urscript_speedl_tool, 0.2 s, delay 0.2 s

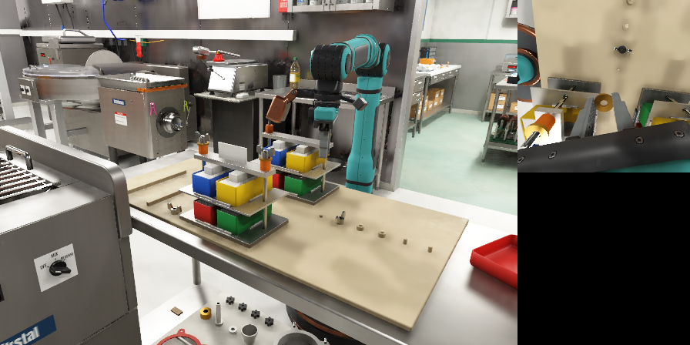R 175 285 944, 0 100 0, -30 0 -95, 27. Base. Camera 465, 0 34 94, 100 -1 0

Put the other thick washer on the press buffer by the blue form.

speedl(in_tool([-0.165, -0.117, -0.092, 0.00, 0.00, 0.00]), a=5)
rq_move(215)
set_base([0.000, 0.000, 0.00])
